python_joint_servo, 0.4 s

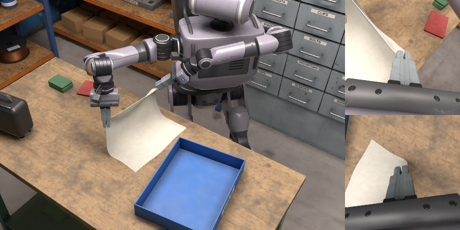R joints 90 75 -58 87 -98 107 15, 445 -512 158, 28 -4 -96, -11 -99 1, 2. L joints 120 -15 -98 85 129 -25 170, 264 -295 160, -12 -79 -60, -99 15 0, 2. Torso joints 263. Camera 1512 -472 1146, -73 13 -67, 17 99 1
right.servo_j([1.576, 1.302, -1.006, 1.517, -1.704, 1.871, 0.268])
right.gripper.move(0.002)
left.servo_j([2.103, -0.263, -1.709, 1.481, 2.260, -0.439, 2.971])
left.gripper.move(0.002)
torso.move(0.263)

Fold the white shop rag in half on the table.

right.servo_j([1.558, 1.322, -1.010, 1.523, -1.691, 1.859, 0.259])
right.gripper.move(0.003)
left.servo_j([2.102, -0.269, -1.714, 1.485, 2.255, -0.431, 2.974])
left.gripper.move(0.000)
